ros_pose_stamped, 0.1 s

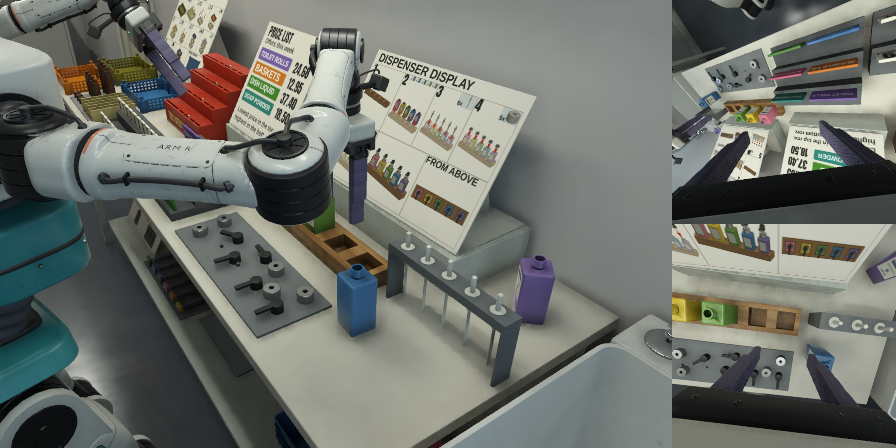R 450 -375 1000, 0 0 -100, -31 -95 0, 85. L 540 174 1090, 21 -60 -77, 41 77 -48, 128. Base. Camera -178 -895 1445, 66 55 -51, 64 -77 0
right_pose: {position: {x: 0.4501, y: -0.3750, z: 0.9998}, orientation: {x: 0.988, y: -0.156, z: 0.002, w: 0.001}}
right_gripper: {position: 0.0854}
left_pose: {position: {x: 0.5397, y: 0.1737, z: 1.0901}, orientation: {x: 0.171, y: 0.926, z: -0.291, w: 0.168}}
left_gripper: {position: 0.1280}
base: {forward: 0.0000, left: 0.0000, turn_left: 0.000}

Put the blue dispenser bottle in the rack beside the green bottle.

right_pose: {position: {x: 0.4253, y: -0.4093, z: 0.9987}, orientation: {x: 0.987, y: -0.158, z: 0.000, w: 0.002}}
right_gripper: {position: 0.0874}
left_pose: {position: {x: 0.5397, y: 0.1737, z: 1.0902}, orientation: {x: 0.171, y: 0.926, z: -0.291, w: 0.168}}
base: {forward: -0.0001, left: 0.0001, turn_left: 0.000}
